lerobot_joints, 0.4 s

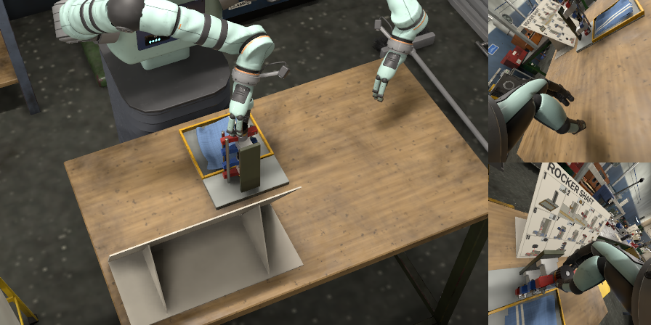R joints 141 18 -111 85 142 -102 162, 477 43 199, 0 1 -100, 65 -76 0, 24, tips 12 19 105, 18 55 105, 3 57 105. L joints 67 110 -77 98 158 -58 -51, 433 460 102, 0 0 -100, -64 77 0, 40, tips 13 -13 104, 18 -65 105, 3 -66 105. Torso joints 221. Base. Camera 1533 -394 1549, -56 24 -79, 40 92 -1
{"right_j1.pos": 141.4, "right_j2.pos": 18.5, "right_j3.pos": -111.0, "right_j4.pos": 84.7, "right_j5.pos": 141.6, "right_j6.pos": -102.2, "right_j7.pos": 161.9, "right_grip.pos": 30, "right_thumb_x.pos": 12.3, "right_thumb_y.pos": 19.4, "right_thumb_z.pos": 104.5, "right_index_x.pos": 18.1, "right_index_y.pos": 55.4, "right_index_z.pos": 105.4, "right_middle_x.pos": 3.1, "right_middle_y.pos": 56.9, "right_middle_z.pos": 104.9, "left_j1.pos": 67.2, "left_j2.pos": 109.9, "left_j3.pos": -76.6, "left_j4.pos": 98.4, "left_j5.pos": 157.5, "left_j6.pos": -57.5, "left_j7.pos": -50.6, "left_grip.pos": 50, "left_thumb_x.pos": 12.7, "left_thumb_y.pos": -12.6, "left_thumb_z.pos": 104.5, "left_index_x.pos": 18.1, "left_index_y.pos": -65.4, "left_index_z.pos": 105.3, "left_middle_x.pos": 3.3, "left_middle_y.pos": -65.8, "left_middle_z.pos": 105.3, "t1.pos": 221.0, "forward.pos": 0.0, "left.pos": 0.0, "turn_left.pos": 0.0}

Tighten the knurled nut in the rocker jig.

{"right_j1.pos": 134.2, "right_j2.pos": 30.7, "right_j3.pos": -100.8, "right_j4.pos": 100.2, "right_j5.pos": 115.4, "right_j6.pos": -91.1, "right_j7.pos": 139.0, "right_grip.pos": 36, "right_thumb_x.pos": 11.6, "right_thumb_y.pos": 16.1, "right_thumb_z.pos": 104.8, "right_index_x.pos": 18.7, "right_index_y.pos": 57.9, "right_index_z.pos": 105.5, "right_middle_x.pos": 3.0, "right_middle_y.pos": 60.0, "right_middle_z.pos": 104.9, "left_j1.pos": 67.2, "left_j2.pos": 109.8, "left_j3.pos": -76.6, "left_j4.pos": 98.3, "left_j5.pos": 157.4, "left_j6.pos": -57.6, "left_j7.pos": -50.4, "left_grip.pos": 50, "left_thumb_x.pos": 12.7, "left_thumb_y.pos": -11.9, "left_thumb_z.pos": 104.5, "left_index_x.pos": 18.0, "left_index_y.pos": -65.3, "left_index_z.pos": 105.2, "left_middle_x.pos": 3.3, "left_middle_y.pos": -65.9, "left_middle_z.pos": 105.3, "t1.pos": 221.0, "forward.pos": 0.1, "left.pos": 0.1, "turn_left.pos": 0.0}
